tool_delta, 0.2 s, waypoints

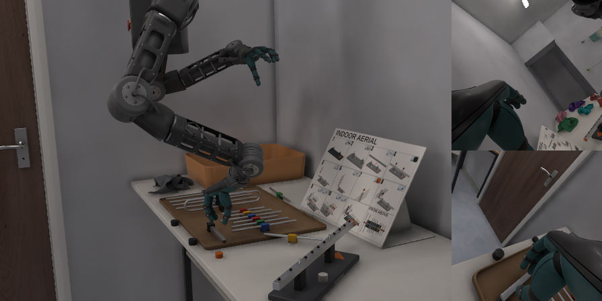R -39 505 1530, -2 99 13, -76 -9 64, 26, tips 15 27 124, 24 67 125, 6 67 125, -10 40 66. L 130 120 1974, 34 71 -62, -34 70 62, 96, tips 15 12 123, 21 -106 124, 4 -106 125, -13 -107 122. Base. Camera 579, -1 20 98, 100 4 0

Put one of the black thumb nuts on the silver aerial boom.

R517526496504502512501t500500500i500500500m500501500r500500500 L500500500 B500500500
